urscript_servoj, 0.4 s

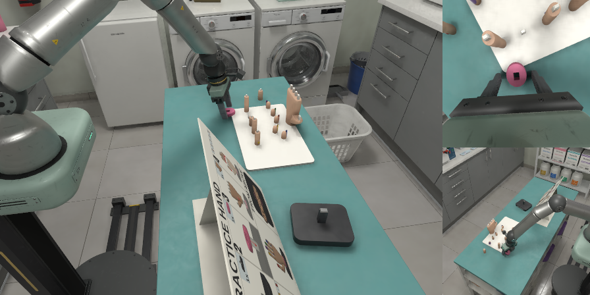R joints -38 58 -1 85 -12 28 68, 553 353 23, 20 0 -98, -34 -94 -7, 66. Torso joints 592. Base. Camera 449 -585 623, 6 77 -64, 99 -12 -5
servoj([-0.6578, 1.0177, -0.0202, 1.4913, -0.2180, 0.4802, 1.1858])
rq_move(102)
set_torso([0.592])
set_base([0.000, 0.000, 0.0000])

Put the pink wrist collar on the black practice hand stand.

servoj([-0.6505, 1.0203, -0.0146, 1.4926, -0.2159, 0.4698, 1.1812])
rq_move(195)
